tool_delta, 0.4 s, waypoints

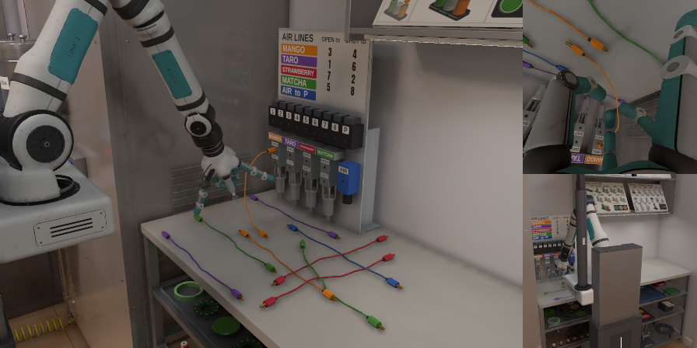R -84 466 1241, 27 89 37, -31 -28 91, 28, tips 0 -22 132, 111 -36 131, 13 18 132, -13 18 133, -111 -36 131. Base. Camera 594, 0 32 95, 100 0 0

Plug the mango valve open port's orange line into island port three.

R486480518495517450499t500500501i503499497m500500500r500500500l498499498 B500500500
